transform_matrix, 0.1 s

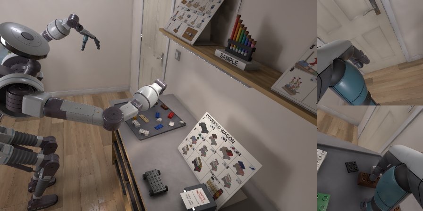R 959 -120 42, 0 1 -100, 46 89 1, 30, tips 21 24 154, 21 94 155, 9 54 92. L 598 481 330, 0 0 -100, -98 -18 0, 119, tips 21 14 152, 30 -130 154, 6 -130 154. Camera 269 -1279 866, 46 71 -53, 87 -47 11
right matrix: -0.888 0.460 0.002 0.959 0.460 0.888 0.009 -0.120 0.003 0.009 -1.000 0.042; gripper: 0.030; thumb: 0.021 0.024 0.154; index: 0.021 0.094 0.155; middle: 0.009 0.054 0.092
left matrix: 0.176 -0.984 0.002 0.598 -0.984 -0.176 0.000 0.481 0.000 -0.002 -1.000 0.330; gripper: 0.119; thumb: 0.021 0.014 0.152; index: 0.030 -0.130 0.154; middle: 0.006 -0.130 0.154

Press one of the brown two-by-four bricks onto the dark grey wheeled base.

right matrix: -0.885 0.465 -0.004 0.959 0.465 0.885 -0.007 -0.121 0.000 -0.008 -1.000 0.024; gripper: 0.029; thumb: 0.021 0.024 0.153; index: 0.022 0.093 0.155; middle: 0.009 0.055 0.092
left matrix: 0.176 -0.984 0.000 0.600 -0.984 -0.176 0.000 0.481 0.000 0.000 -1.000 0.329
